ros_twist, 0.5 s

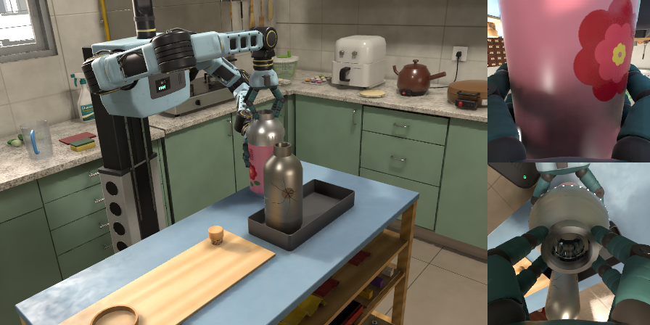R 444 29 268, 0 0 -100, 79 62 0, 42, tips 19 -28 130, 19 30 131, -19 32 131, -19 -30 130. L 443 31 123, 67 -69 -26, 72 70 0, 106, tips 19 61 131, 19 -62 131, -19 -64 130, -19 63 131. Base. Camera 968 -1138 627, -43 82 -38, 90 44 -5

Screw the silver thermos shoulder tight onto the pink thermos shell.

right_twist: {linear: {x: -0.002, y: 0.000, z: -0.011}, angular: {x: 0.01, y: -0.01, z: -0.61}}
right_gripper: {position: 0.027}
right_thumb: {thumb_x: 0.000, thumb_y: 0.000, thumb_z: 0.000}
right_index: {index_x: 0.000, index_y: 0.000, index_z: 0.000}
right_middle: {middle_x: 0.000, middle_y: 0.000, middle_z: 0.000}
right_ring: {ring_x: 0.000, ring_y: 0.000, ring_z: 0.000}
left_twist: {linear: {x: 0.000, y: 0.000, z: 0.000}, angular: {x: 0.00, y: 0.00, z: 0.00}}
left_gripper: {position: 0.091}
left_thumb: {thumb_x: 0.000, thumb_y: 0.000, thumb_z: 0.000}
left_index: {index_x: 0.000, index_y: 0.000, index_z: 0.000}
left_middle: {middle_x: 0.000, middle_y: 0.000, middle_z: 0.000}
left_ring: {ring_x: 0.000, ring_y: 0.000, ring_z: 0.000}
cmd_vel: {linear: {x: 0.000, y: 0.000}, angular: {z: 0.000}}
